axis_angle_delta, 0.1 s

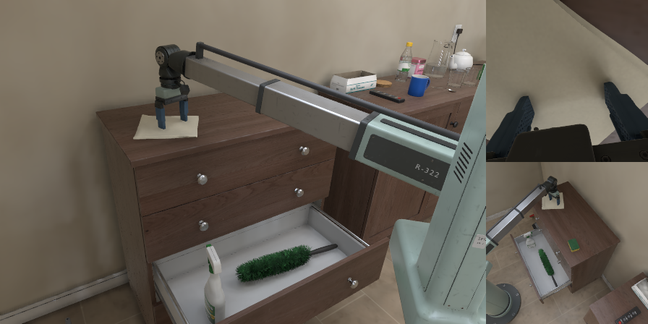R 459 911 914, 0 0 -100, 90 -43 0, 89. Camera -583 432 1355, 86 19 -47, 23 -97 3

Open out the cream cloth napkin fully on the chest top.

position: 1.8 -0.7 -0.2; rotation: 0.00 -0.01 1.00 1.6
